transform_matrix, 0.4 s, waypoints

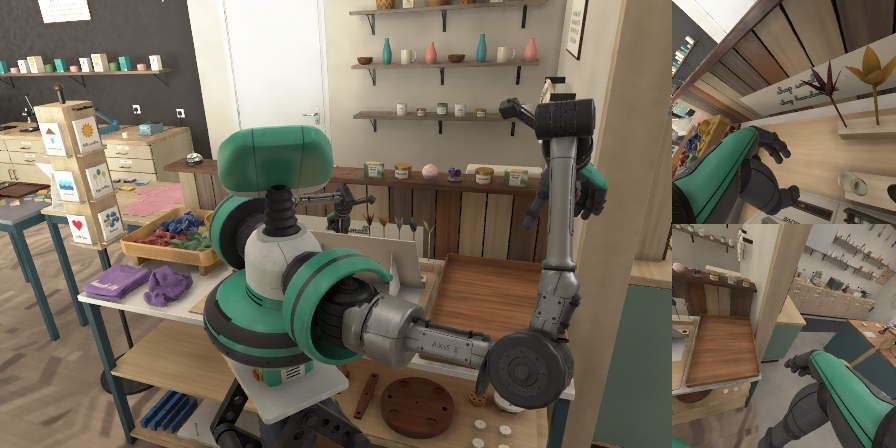R 361 -343 604, -1 26 -97, 100 0 -1, 96, tips 15 -12 123, 21 106 124, 4 106 125, -13 107 122, -28 104 102. L 512 590 170, -5 -2 -100, -29 -96 3, 39, tips 15 -20 124, 24 -74 125, 6 -73 125, -10 -40 66, -21 -39 60. Base. Camera -322 -779 924, 47 79 -40, 85 -53 -5
right matrix: -0.003 1.000 -0.008 0.361 0.965 0.005 0.260 -0.343 0.260 -0.007 -0.965 0.604; gripper: 0.096; thumb: 0.015 -0.012 0.123; index: 0.021 0.106 0.124; middle: 0.004 0.106 0.125; ring: -0.013 0.107 0.122; little: -0.028 0.104 0.102
left matrix: 0.956 -0.289 -0.045 0.512 -0.291 -0.957 -0.022 0.590 -0.037 0.035 -0.999 0.170; gripper: 0.039; thumb: 0.015 -0.020 0.124; index: 0.024 -0.074 0.125; middle: 0.006 -0.073 0.125; ring: -0.010 -0.040 0.066; little: -0.021 -0.039 0.060
base: 0.000 0.000 0.000

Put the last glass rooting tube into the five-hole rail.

right matrix: -0.004 1.000 -0.003 0.362 0.965 0.004 0.262 -0.343 0.262 -0.002 -0.965 0.604
left matrix: 0.952 -0.307 0.000 0.562 -0.307 -0.952 -0.003 0.533 0.001 0.003 -1.000 0.162; ring: -0.010 -0.041 0.066
base: 0.001 0.000 0.000
